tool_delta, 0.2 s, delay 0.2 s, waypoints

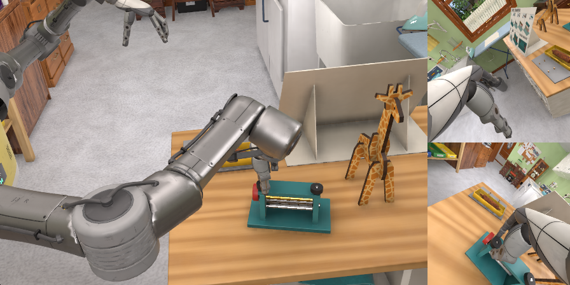R 56 646 801, 2 100 3, -7 -3 100, 18, tips 15 27 134, 16 74 135, 7 47 80, -11 43 71. L -256 492 1343, 0 100 0, -98 0 -17, 104, tips 9 10 133, 25 -112 135, 6 -113 135, -11 -113 131. Camera 758, -5 55 83, 100 8 0

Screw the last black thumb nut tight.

R499500501500500500496t500504500i500496500m500500500r500500500 L500501500500500500500
